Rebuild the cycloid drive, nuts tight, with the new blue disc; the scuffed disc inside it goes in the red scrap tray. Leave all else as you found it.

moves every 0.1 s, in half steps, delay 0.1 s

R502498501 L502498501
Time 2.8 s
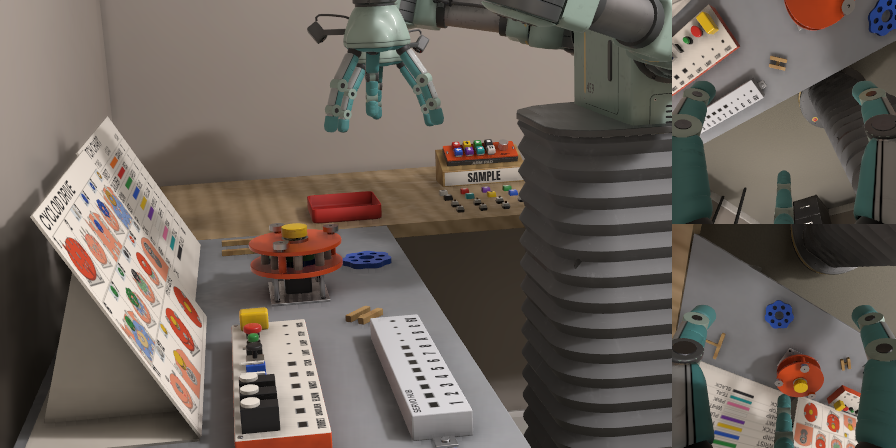C514 R520566696500600500509500400142t500418647i571541647m429541647e532521764 L516554620500600500490500600142t500582647i571459647m429459647e560510566

B504502504
B514508512
B525515522
B532520529
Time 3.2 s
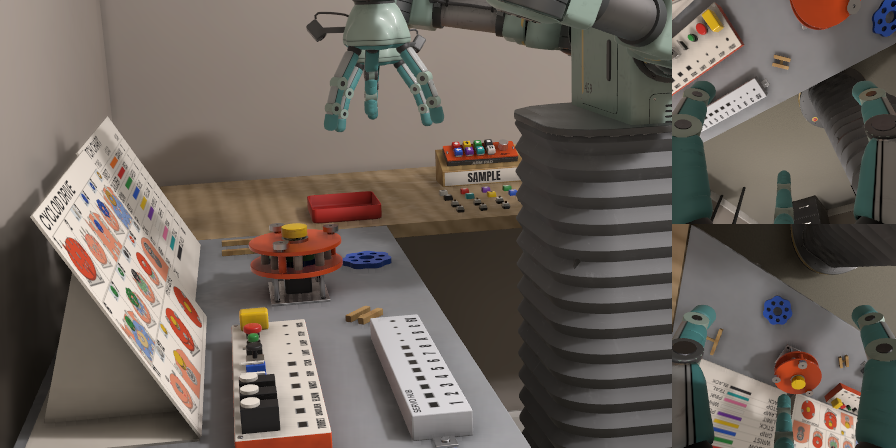C514 R517566692500600499512499401142t500418647i571541647m429541647e529521761 L515553616499600499488501599142t500582647i571459647m429459647e559510564

B534520531
B529517526
B518511516
hold
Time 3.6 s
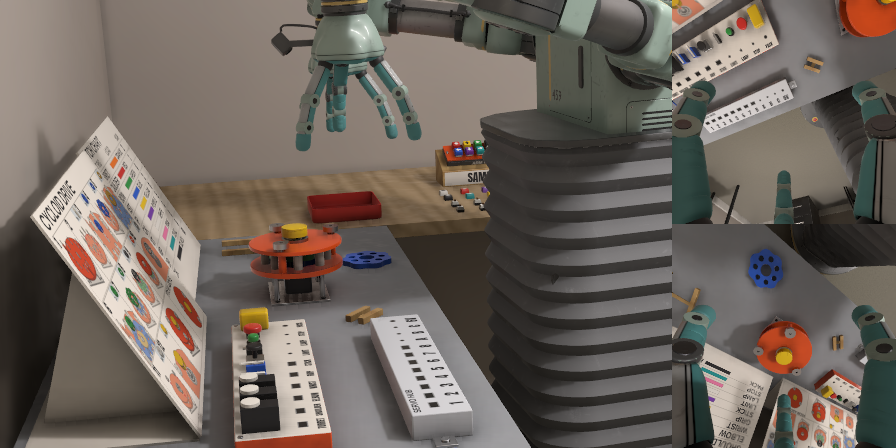C514 R502567671501600501520500402142t500418647i571541647m429541647e510521742 L505556594501600501480499598142t500582647i571459647m429459647e556510549

hold
hold
hold
hold
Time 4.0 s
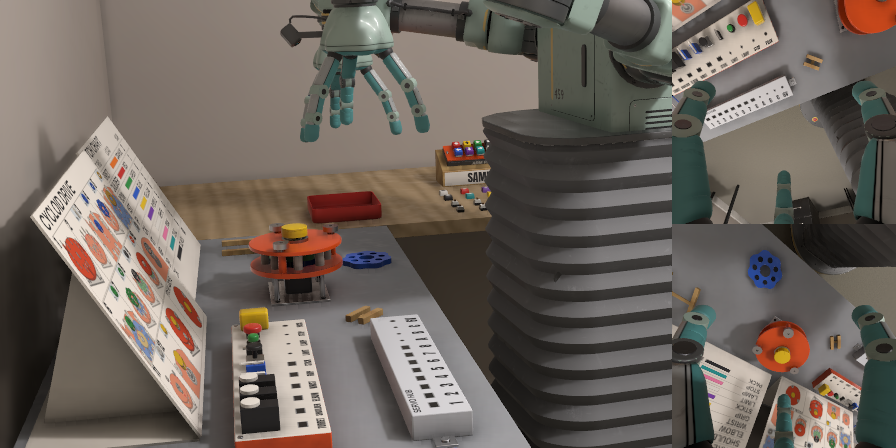C514 R504566673500600499520500402142t500418647i571541647m429541647e508521741 L509553596499600500480500598142t500582647i571459647m429459647e556510547

hold
hold
hold
hold
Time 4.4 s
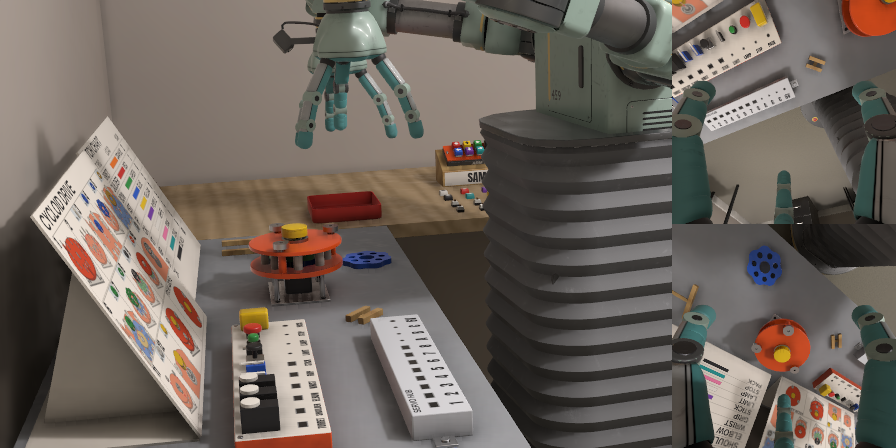C514 R502566671501600500520500402142t500418647i571541647m429541647e508521740 L507555595500600500480500598142t500582647i571459647m429459647e556510547

hold
L502498501
hold
hold
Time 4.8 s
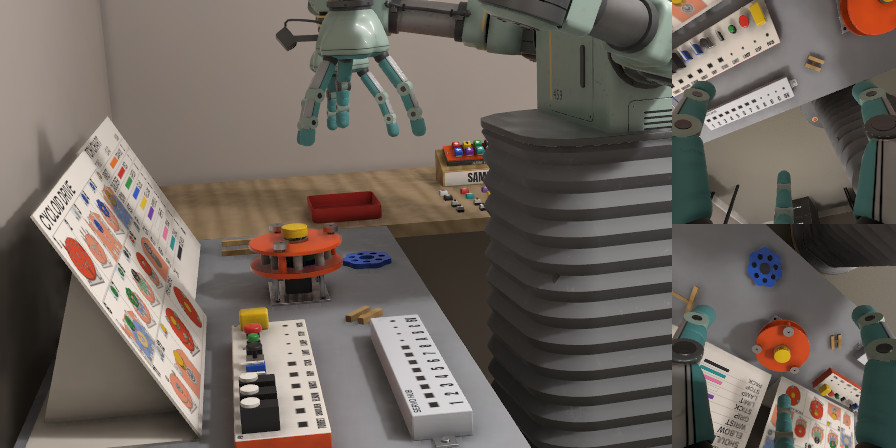C514 R503566672500600500520500402142t500418647i571541647m429541647e508521740 L507554595500600500480500598142t500582647i571459647m429459647e556510547

R476498468500512500500t500503500i497498500m503498500 L524498463
R450496434500522500500t500512500i490494500m510494500 L546496427
R427498405500532500500i490494500m510494500 L563496393
R419498391500536500500t500510499i491495499m509495499 L572498377
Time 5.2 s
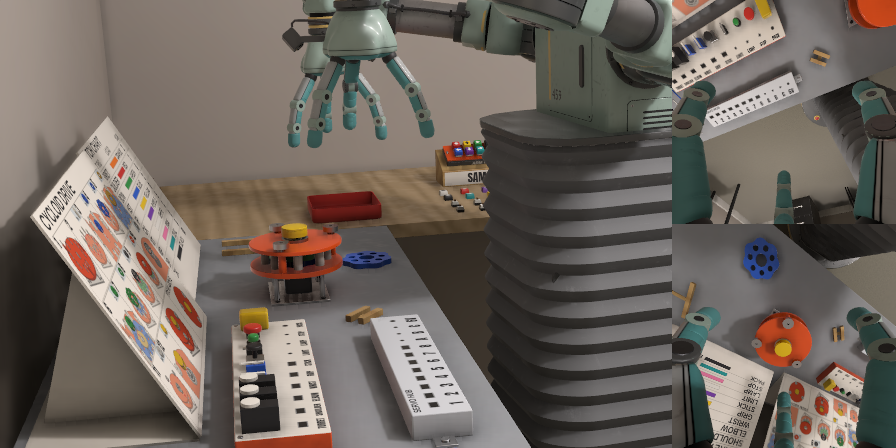C514 R498566666501600500513500401132t500426647i564537647m436537647e507521736 L511554589500600500480500598142t500582647i571459647m429459647e560510543

R413500388499538502500t500507499i491495499m509495499 L573498374
R414508391499538502500t500506500i490495500m510495500 L575498374
R423534405499538502500t500506500i489494500m511494500 L576498377
R436568423501540503500t500506500i489494500m511494500 L576498377
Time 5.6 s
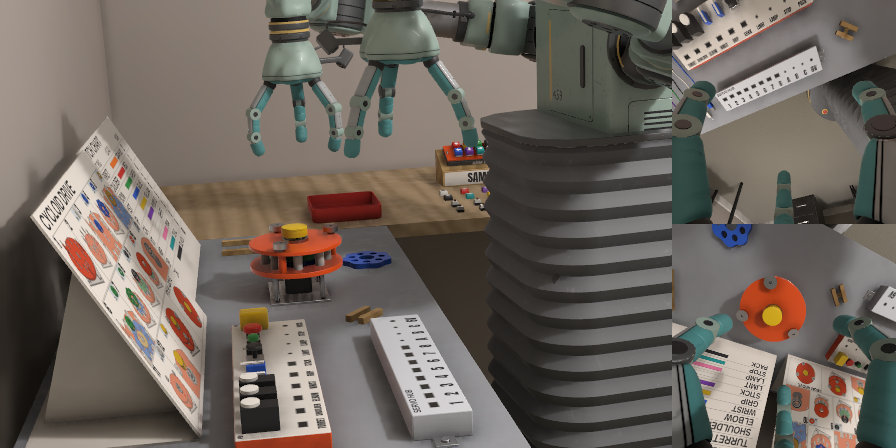C514 R484567648501600500492500400109t500435646i553531647m447531647e505520717 L522554568499600500480500598142t500582647i571459647m429459647e577512531

R458602450501540503500t500507500i490494500m510494500 L573496378
R478620473498538504500t500508500i490494500m510494500 L573496378
R493622492499534502500t500508500i490494500m510494500 L573496378
R500608500499530502500t500509500i490494500m510494500 L573498378
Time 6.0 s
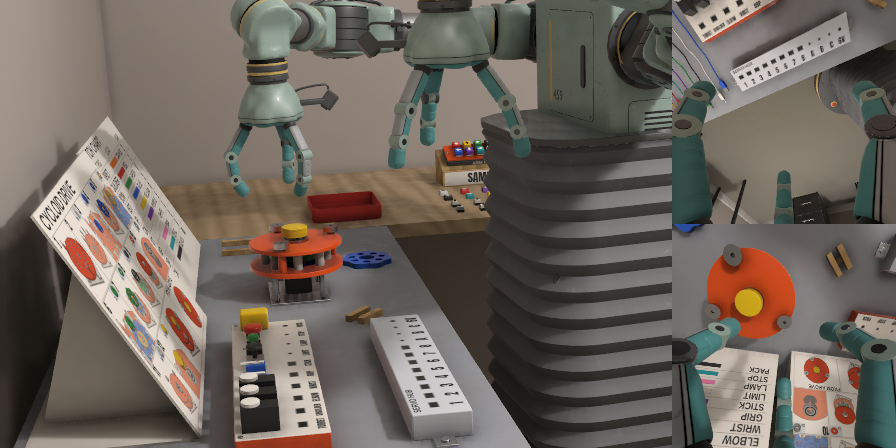C514 R477583639501600500471501404084t500444646i541524647m459524647e505529704 L534554548500600500480499598142t500582647i571459647m429459647e595514524

R503572504499520502500t500509500i490494500m510494500 L572508380
Rt500511500i490494500m510494500 L570522385
Rt500512500i490494500m510494500 L559556407
Rt500512500i490494500m510494500 L543588434
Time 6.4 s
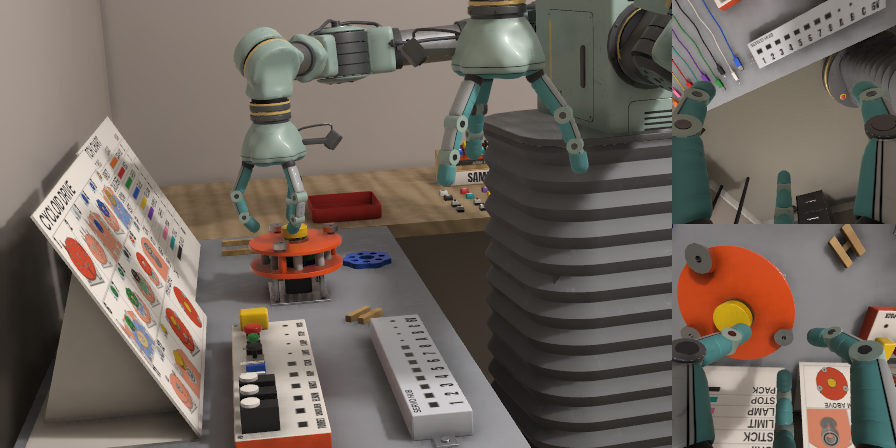C514 R477594639500600500461500408059t500456646i529517647m471517647e504539704 L545556528499600501480499598142t500582647i571459647m429459647e610519521

Rt500512500i496497500m504497500 L525604464
Rt500512500i496498500m504498500 L513600484
Rt500503500 L506568496
Rt500509497i485491494m515491494 L504536502
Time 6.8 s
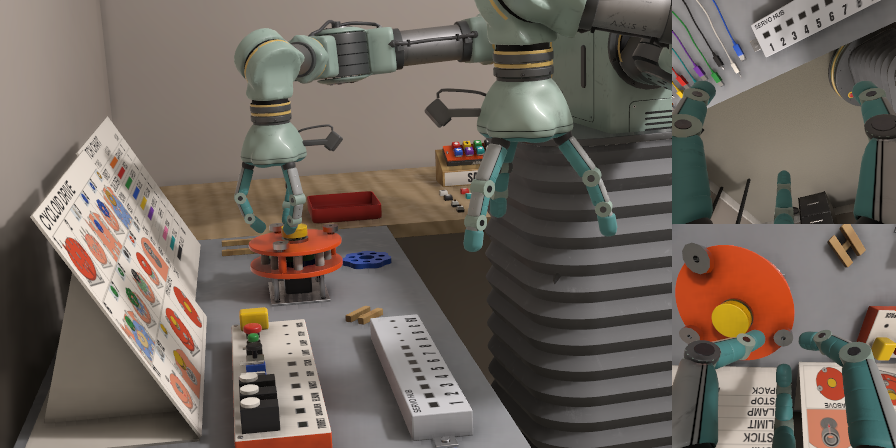C514 R477595639500600500461500408038t500471647i522513647m477513647e504540704 L549572521500600500480500598142t500582647i571459647m429459647e618527519

Rt500503500i499499500m501499500
Rt500510497i489494495m511494495
Rt500520492i480489487m520489487
Rt500500501i505503502m495503502
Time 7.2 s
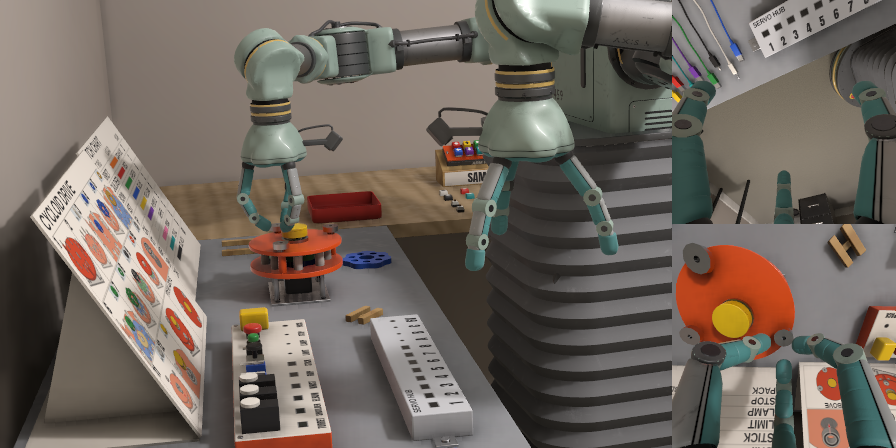C514 R477595639500600500461500408020t500478645i514508644m486508644e504540704 L549575521500600500480500598142t500582647i571459647m429459647e619529519

hold
hold
R503496504 L503494504
hold
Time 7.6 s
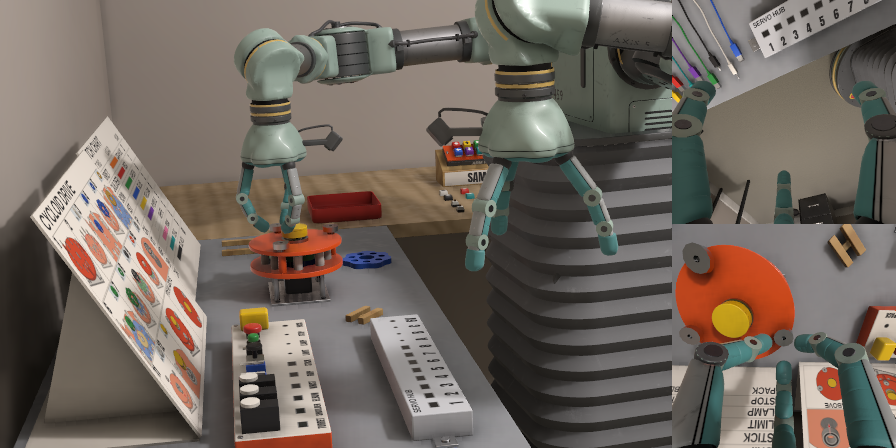C514 R477595639500600500461500408029t500476646i519511646m481511646e504540704 L549576521500600500480500598142t500582647i571459647m429459647e619529519

hold
R503496504 L503494504
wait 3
R504510502
R504522502
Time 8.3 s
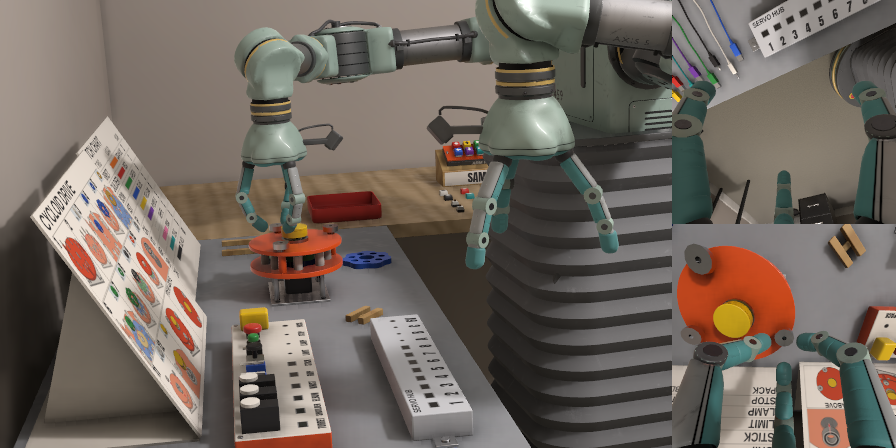C514 R477594639500600500461500408032t500476646i521512647m479512647e504539705 L549575522500600500480500598142t500582647i571459647m429459647e619529519

R505532503
R503532504
R503522504
hold
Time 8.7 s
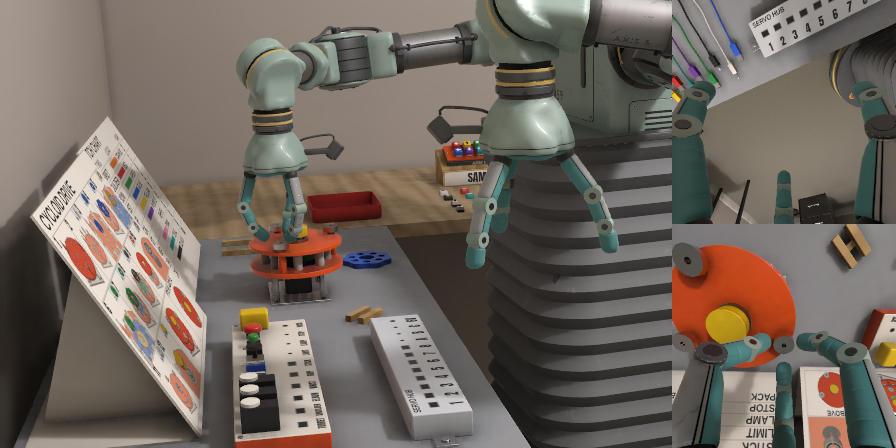C514 R478599639500600500461500408032t500476646i521512647m479512647e505542705 L549575522500600500480500598142t500582647i571459647m429459647e619529519

hold
hold
hold
R502500501t500504500i496498500m504498500
R501502503
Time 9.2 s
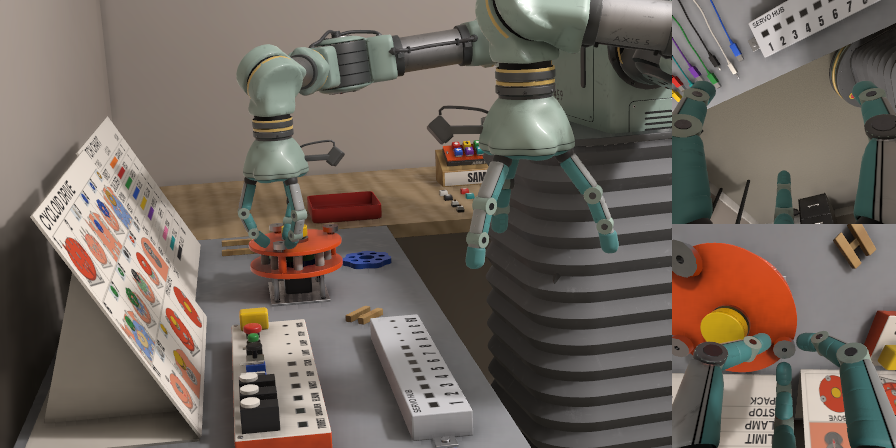C514 R478600639500600500461500408032t500476646i521512647m479512647e505543705 L549575522500600500480500598142t500582647i571459647m429459647e619529519

R502504501t500504500i495498500m505498500
R503504504500498500500t500504500i496498500m504498500
R503504504500484500500t500502500i497498499m503498499
R503502504500462500500t500506497i491495495m509495495
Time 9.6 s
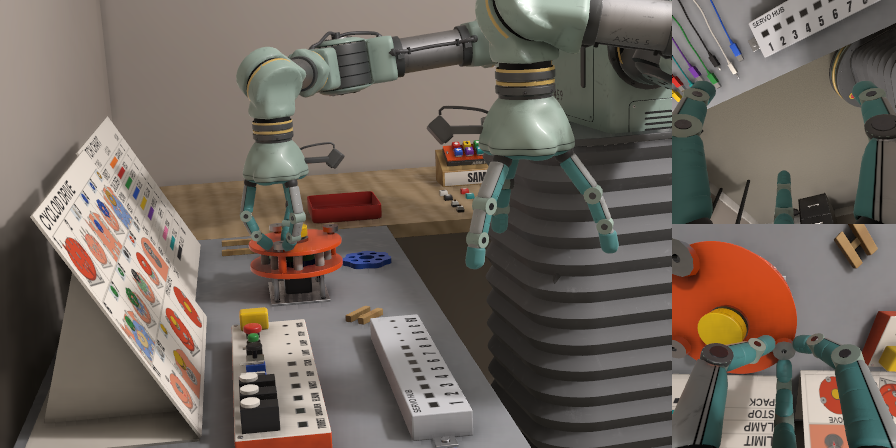C514 R477601639500600500461500408022t500481646i516510647m484510647e505544705 L549575522500600500480500598142t500582647i571459647m429459647e619529519

R503502504500424500500t500511494i484490490m516490490
R503500504500390500500t500514493i481488488m520489488
R503498504500366500500i483488489m519490489
R503498504500354500500
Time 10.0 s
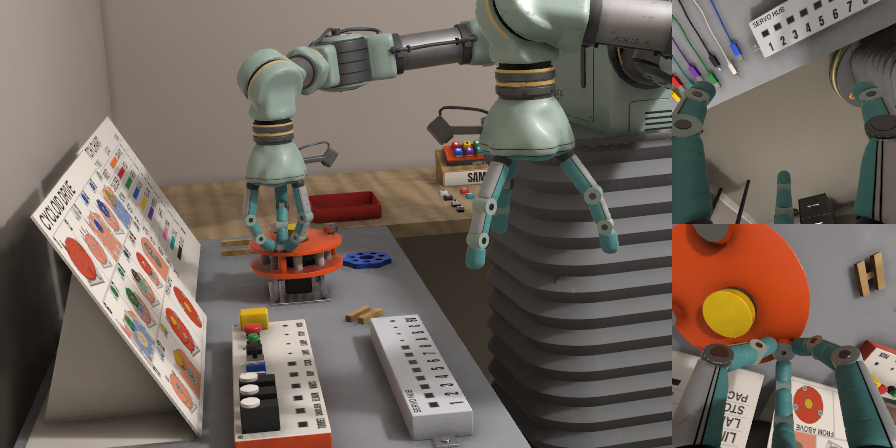C514 R478602639500600500503500400018t500483645i513510645m485508645e504542705 L549575522500600500480500598142t500582647i571459647m429459647e619529519

R503498504500350500500i485487490
R501498503500348500500
R501498503500348500500
R501498503500348500500e500484491
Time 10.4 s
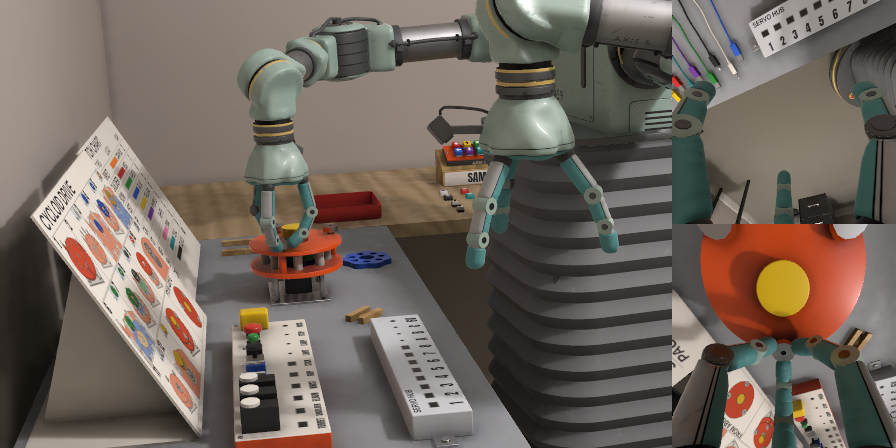C514 R478602639500600500576500434018t500483645i514509645m485508645e504538705 L549575522500600500480500598142t500582647i571459647m429459647e619529519

R501498503500348500500
R501498503500348500500
R501498503500348500500
R501498503500348500500
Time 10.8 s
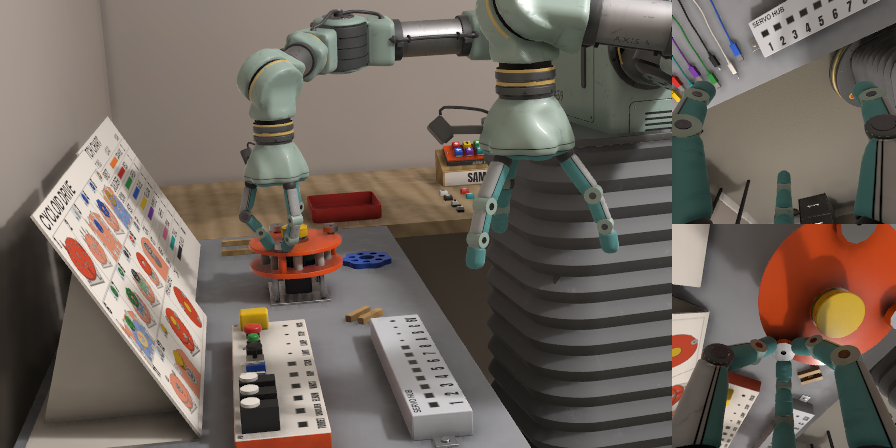C514 R478602639500600500599500512018t500483645i514509645m485508645e504535704 L549575522500600500480500598142t500582647i571459647m429459647e619529519

R501498503500348500500
R501498503500350500500
R501498503500350500500
R501498503500348500500
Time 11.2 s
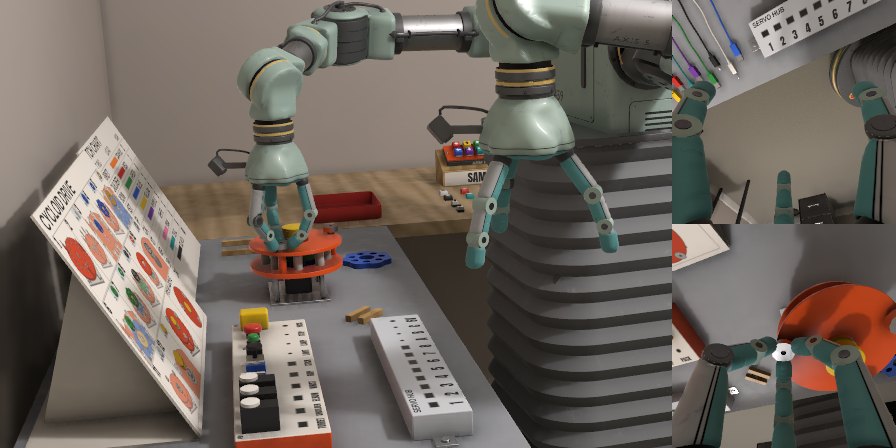C514 R478602639500600501558500582018t500483645i514509645m485508645e505531704 L549575522500600500480500598142t500582647i571459647m429459647e619529519

R501498503500348500500
R501498503500348500500i485487490m518491490
R503498504500348500500
R504498502500348500500
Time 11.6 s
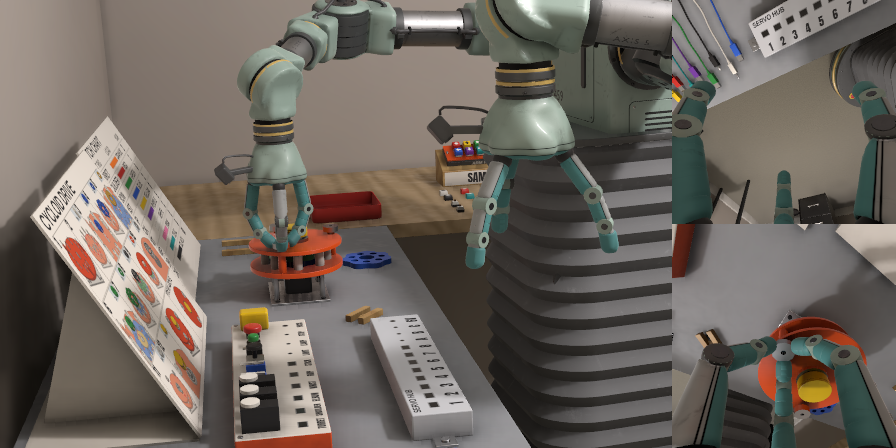C514 R477602639500600500478500597018t500483645i514509645m485508645e505528703 L549575522500600500480500598142t500582647i571459647m429459647e619529519

R504498502500348500500
R504498502500348500500
R504498502500348500500
R504498502500348500500
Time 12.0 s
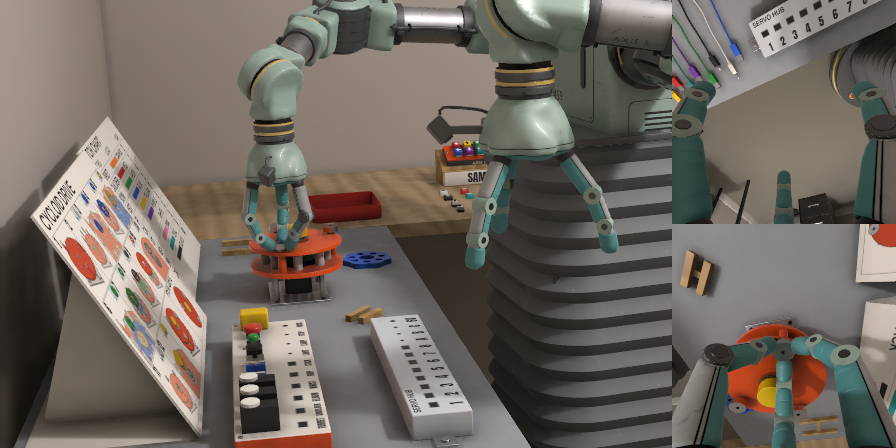C514 R477602639499600500413499549018t500483645i514509645m486509645e505526703 L549575522500600500480500598142t500582647i571459647m429459647e619529519

R504498502500348500500
R504498502501356498500
R504498502501394498500
hold
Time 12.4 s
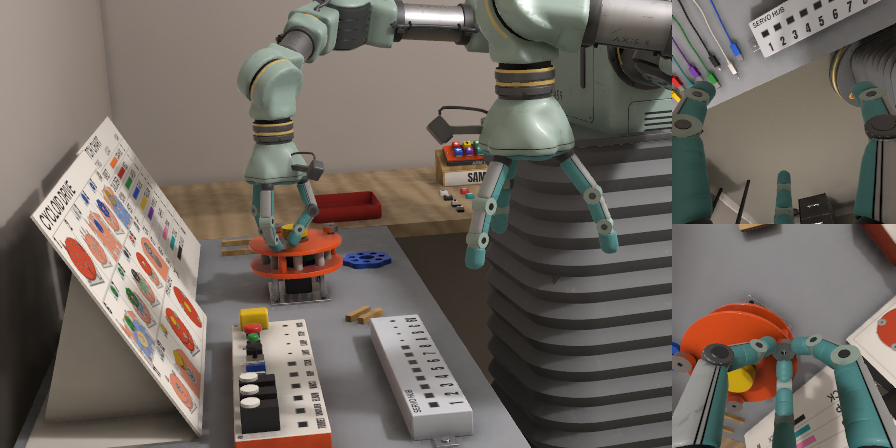C514 R477602639500600500405500470018t500483645i514509645m486509645e505524702 L549575522500600500480500598142t500582647i571459647m429459647e619529519

hold
hold
Rt500514493i485486490
hold
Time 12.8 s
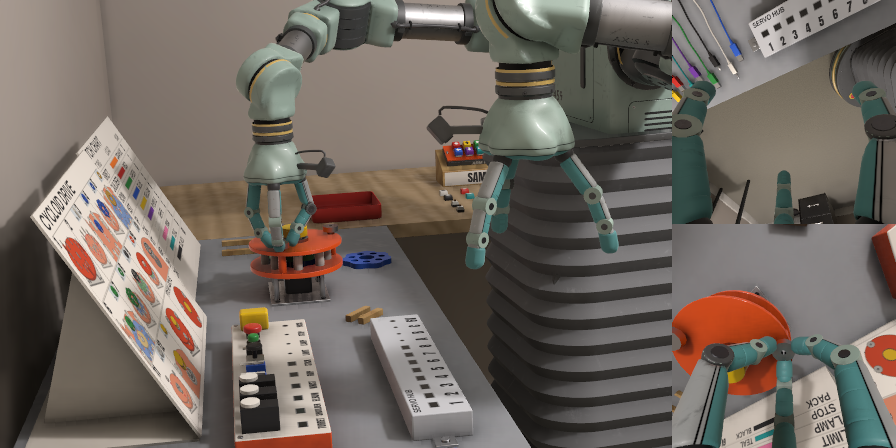C514 R477602639500600500411500453018t500483645i514509645m486509645e506524702 L549575522500600500480500598142t500582647i571459647m429459647e619529519

R503496504t500507497i492493496m509495496
R503490504t500500501i499500500m500499500
R503488504500528500500t500498500i501501500m499501500
R503488504499574502500t500497500i502501500m498501500e497512501
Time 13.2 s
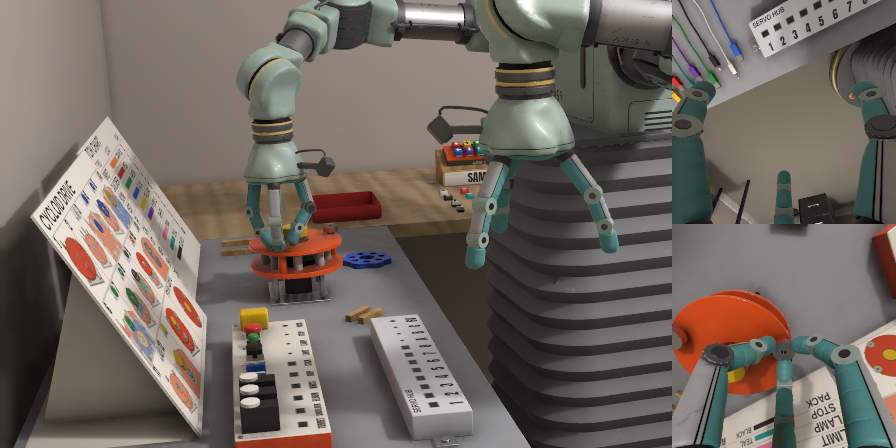C514 R477601639500600500411500454021t500482646i516510646m485510646e506523702 L549575522500600500480500598142t500582647i571459647m429459647e619529519

R503492504499618502500t500497499i502501499m498501499e497514501
R503496504499644502500
R503498504500654500500t500498500i503501500m497501500
R501498503500658500500t500498501i503501501m497501501
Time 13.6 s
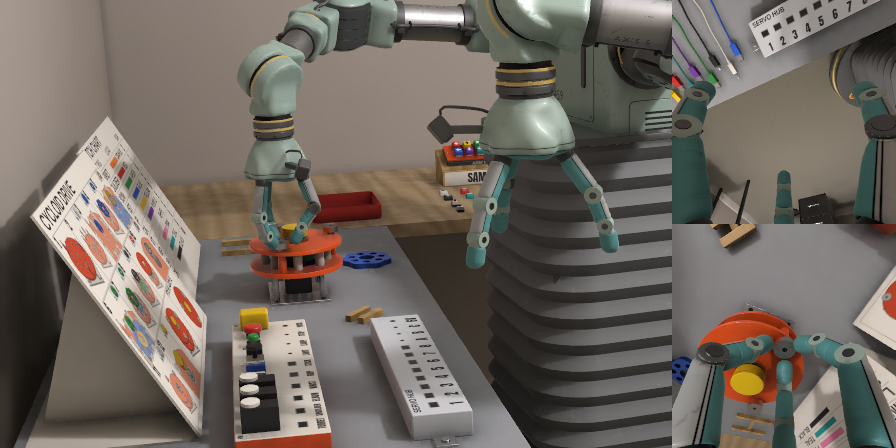C514 R478600639500600500401500513025t500479645i518511645m483511645e505524703 L549575522500600500480500598142t500582647i571459647m429459647e619529519

R502496501500660500500t500498501i503501501m497501501
R502496501499660502500
R501498503499660502500
R503498504500660500500t500499500i501501500
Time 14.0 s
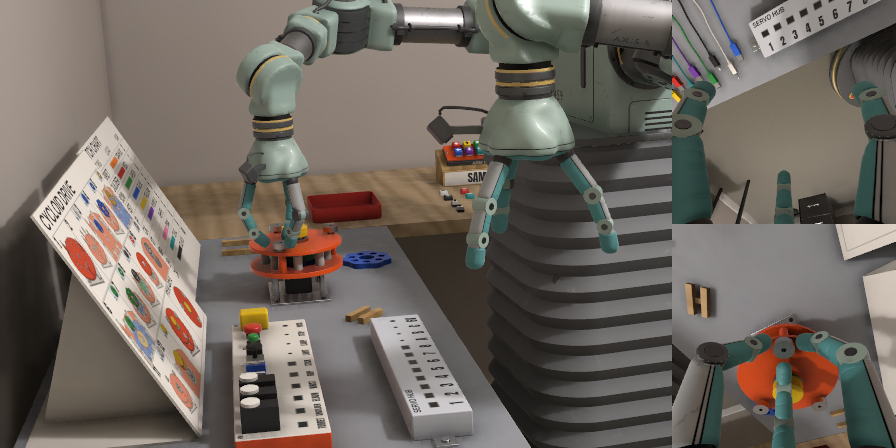C514 R477600639500600500447500585031t500477646i520511646m480512646e505526703 L549575522500600500480500598142t500582647i571459647m429459647e619529519

R503498504500660500500
R503498504500660500500e498524499
R501498503499660502500
R502498501499660502500
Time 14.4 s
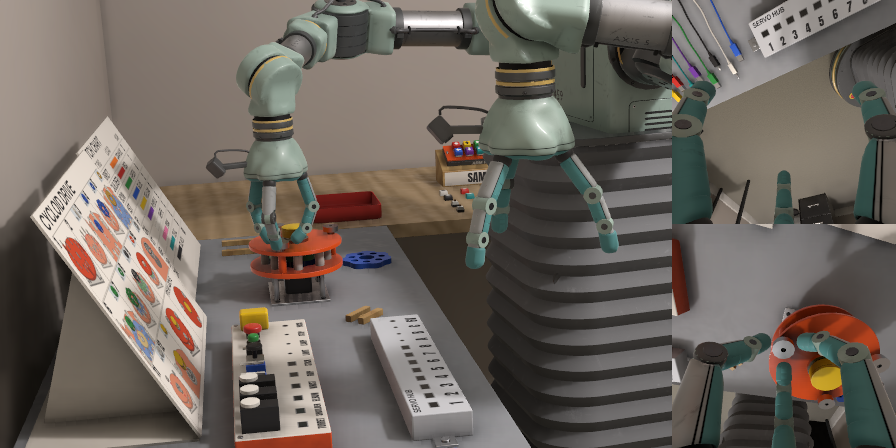C514 R478600639500600500532500595032t500476646i521512646m480512646e505528703 L549575522500600500480500598142t500582647i571459647m429459647e619529519

R504498502500660500500
R504496502500660500500
R503498504500660500500
R501498503500660500500
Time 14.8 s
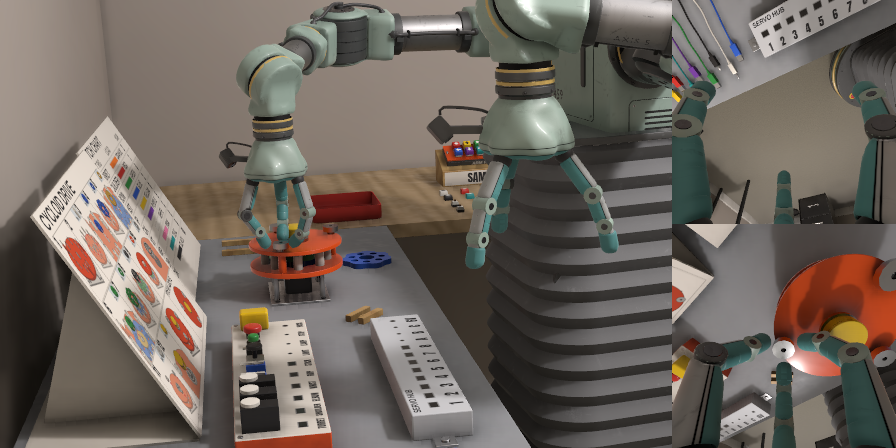C514 R478600639500600500594500535032t500476646i521512646m480512646e504531704 L549575522500600500480500598142t500582647i571459647m429459647e619528519

R501498503500660500500
R501498503500660500500
R504498502500660500500
R504496502500660500500e501532494
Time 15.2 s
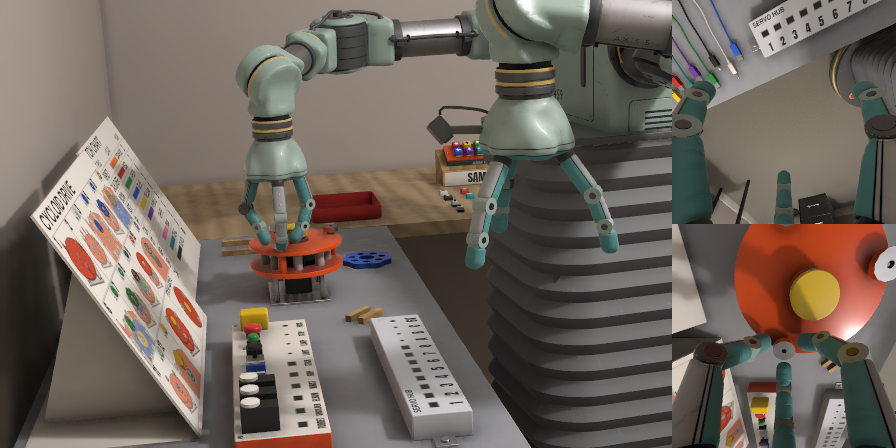C514 R477601639501600500587500450032t500476646i521512646m480512646e504535704 L549575522500600500480500598142t500582647i571459647m429459647e619528519

R504498502500658500500
R503498504500660500500
R501498503500634500500
R501498503500586500500
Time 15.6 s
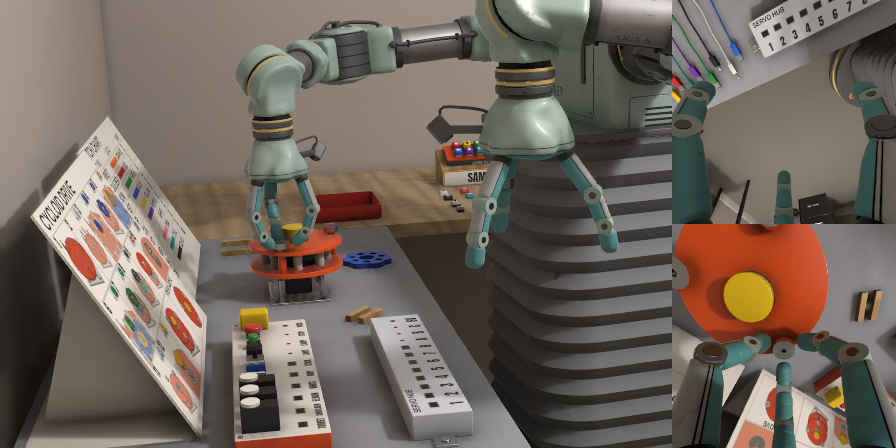C514 R478601639501600500517500401032t500476646i521512646m480512646e504539705 L549575522500600500480500598142t500582647i571459647m429459647e619528519

R501496503500542500500
hold
hold
R504498502
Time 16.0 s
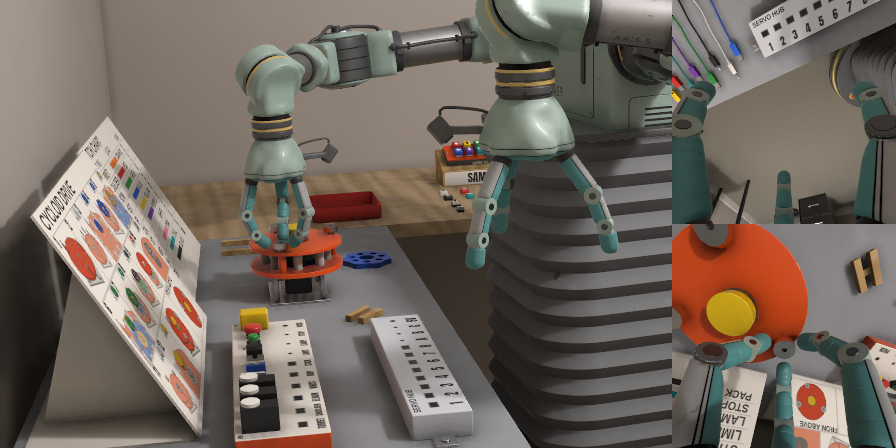C514 R477600639501600500490500401032t500476646i521512646m480512646e505541705 L549575522500600500480500598142t500582647i571459647m429459647e619528519

hold
Rt500504500i497498500m503498500
Ri496498500m504498500
R501500503t500504500i496498500m504498500
R501502503t500504500i496498500m504498500
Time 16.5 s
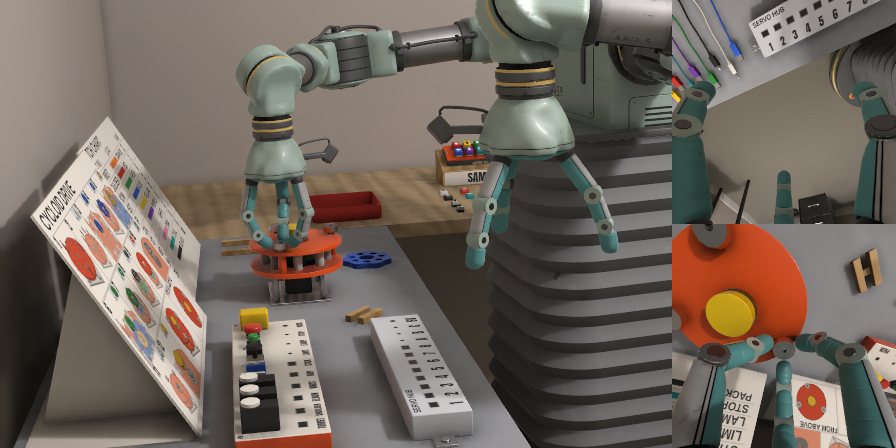C514 R478601639501600500490500401026t500479646i519511646m482510646e505541705 L549575522500600500480500598142t500582647i571459647m429459647e619528519

R501504503500498500500t500500501i499500500m501500500
R503504504500482500500t500504498i494497497m506497497
R503504504500460500500t500509495i487492493m513493493
R503502504499422502500t500513493i483490490m517490490
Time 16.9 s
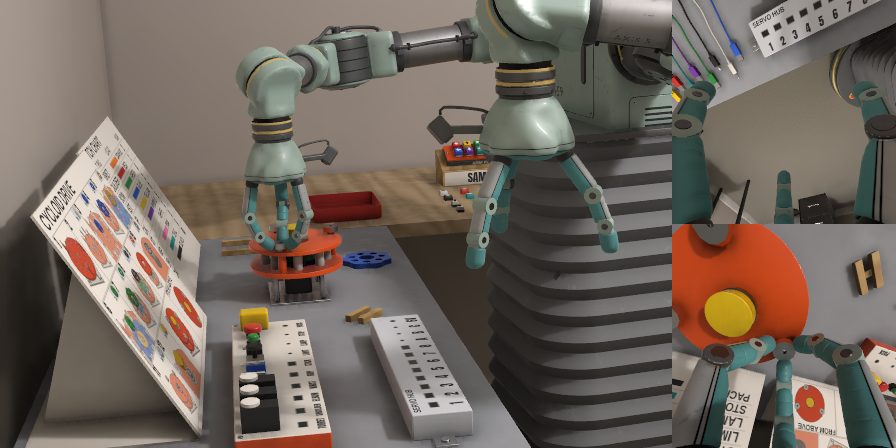C514 R478601639501600500494500400021t500482646i516510646m485509646e505542705 L549575522500600500480500598142t500582647i571459647m429459647e619528519

R503500504499386502500
R501500503500362500500t500513494i483490490m518490489
R501500503500350500500m519490489
R501500503500346500500m520490489
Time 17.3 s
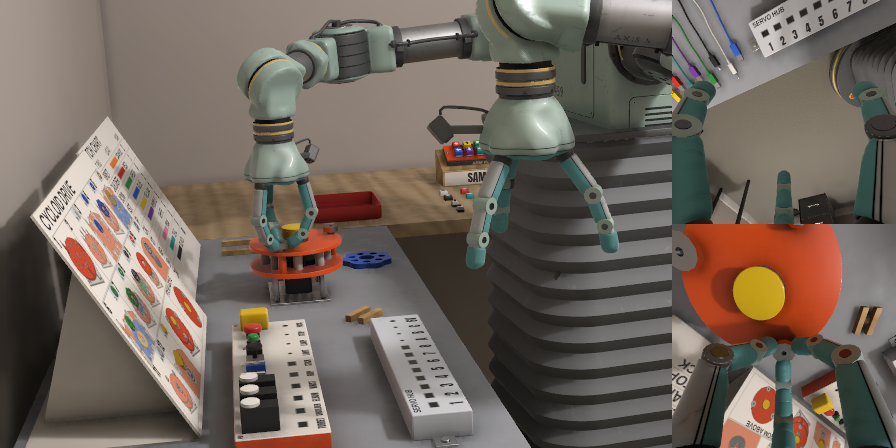C514 R478602639500600500552500415018t500483645i514509645m485508645e504539705 L549575522500600500480500598142t500582647i571459647m429459647e619528519

R501498503500346500500
R502498501500344500500
R502498501500344500500
R504500502500344500500
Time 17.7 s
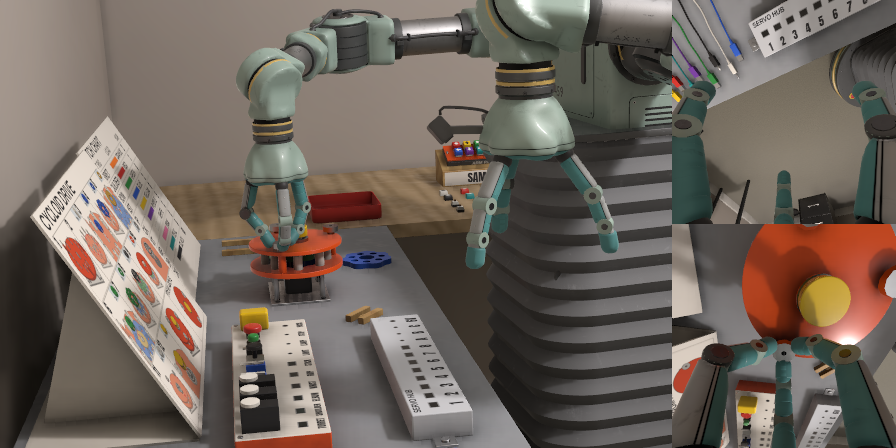C514 R478602639500600500599500483018t500483645i515509645m485508645e504534704 L549575522500600500480500598142t500582647i571459647m429459647e619528519

R504498502500344500500
R503500504500344500500
R503500504500344500500
R503498504500344500500
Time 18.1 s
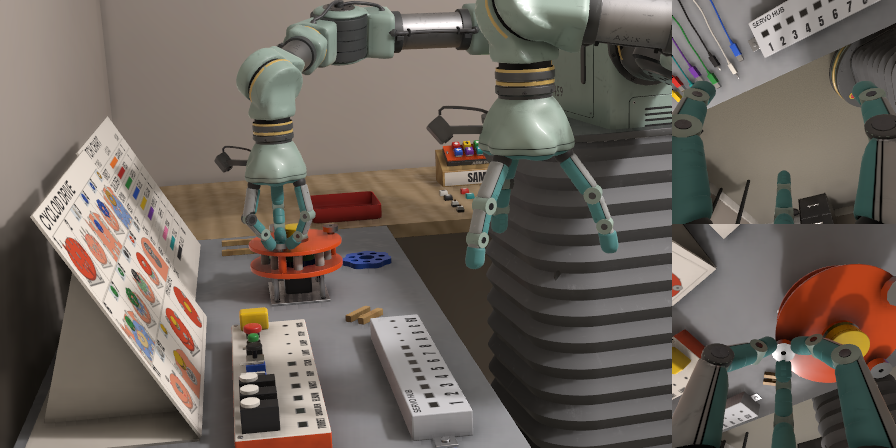C514 R477602639500600501577500564018t500483645i515508645m485508645e504531704 L549575522500600500480500598142t500582647i571459647m429459647e619528519

R503498504500344500500
R503498504500344500500
R503500504500344500500e501496494
R503500504500344500500
